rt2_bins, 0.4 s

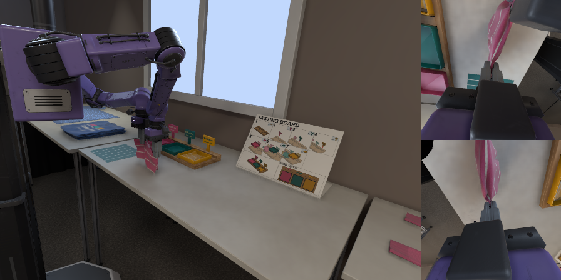R 411 -12 93, 1 1 -100, 97 26 1, 2. L 388 116 117, 1 -4 -100, -96 -29 0, 7. Base. Camera 87 -959 473, 51 81 -29, 85 -51 8

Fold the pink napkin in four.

0 143 128 144 128 128 133 248 141 132 130 131 128 128 235 128 128 128
